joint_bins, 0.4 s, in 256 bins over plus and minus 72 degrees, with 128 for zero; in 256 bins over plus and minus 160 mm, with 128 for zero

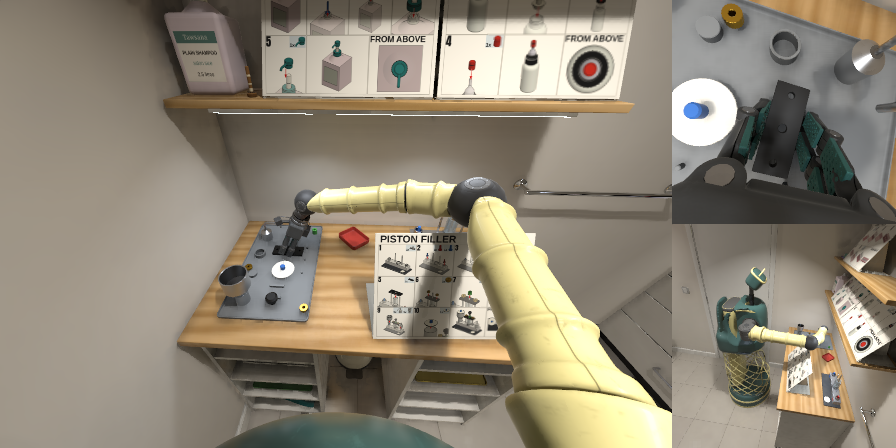R joints 96 13 72 85 106 51 -21, 782 210 31, 2 41 -91, 100 -5 0, 45. Torso joints 630. Base. Camera 137 2 642, 79 2 -61, 3 -100 0

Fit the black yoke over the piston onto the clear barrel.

130 128 129 129 129 130 128 79 128 128 128 128
